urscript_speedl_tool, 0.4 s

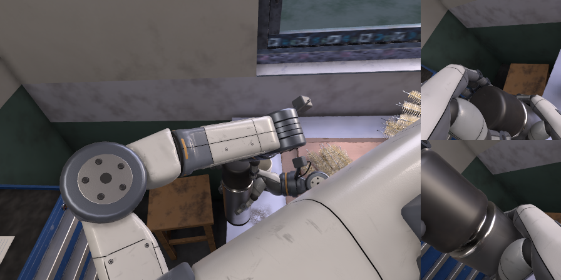R -14 620 355, -85 24 -47, -46 9 88, 53, tips -2 6 123, 22 72 124, 5 75 126, -11 84 122, -26 91 107. L 12 503 366, 0 100 1, 74 1 -67, 65, tips 16 -6 125, 21 -86 125, 3 -86 126, -13 -79 122, -28 -84 110. Camera 830, -7 74 66, 100 10 0

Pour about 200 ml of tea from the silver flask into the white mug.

speedl(in_tool([0.003, 0.004, 0.001, -0.14, 0.01, 0.04]), a=5) # right
rq_move(153) # right
set_thumb([0.000, 0.000, 0.000]) # right
set_index([0.000, 0.000, 0.000]) # right
set_middle([0.000, 0.000, 0.000]) # right
set_ring([0.000, 0.000, 0.000]) # right
set_little([0.000, 0.000, 0.000]) # right
speedl(in_tool([-0.001, -0.004, -0.001, 0.00, 0.00, -1.12]), a=5) # left
rq_move(121) # left
set_thumb([0.000, 0.000, 0.000]) # left
set_index([0.000, 0.000, 0.000]) # left
set_middle([0.000, 0.000, 0.000]) # left
set_ring([0.002, -0.005, 0.001]) # left
set_little([0.000, 0.003, 0.000]) # left
